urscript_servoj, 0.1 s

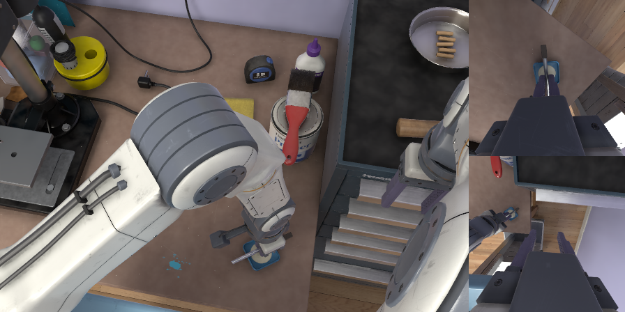R joints 20 6 127 0 47 -20, 568 -291 302, 0 0 -100, 0 -100 0, 45. L joints -47 53 115 0 11 -7, 538 -95 42, 1 -1 -100, -81 -59 0, 7. Torso joints 755. Camera 294 -100 924, 44 10 -89, 19 -98 -1
servoj([0.3510, 0.1035, 2.2184, -0.0002, 0.8176, -0.3483]) # right
rq_move(112) # right
servoj([-0.8265, 0.9291, 2.0060, 0.0015, 0.1981, -0.1154]) # left
rq_move(233) # left
set_torso([0.755])

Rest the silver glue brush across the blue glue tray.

servoj([-0.8266, 0.9321, 2.0074, 0.0045, 0.1924, -0.1180]) # left
rq_move(242) # left
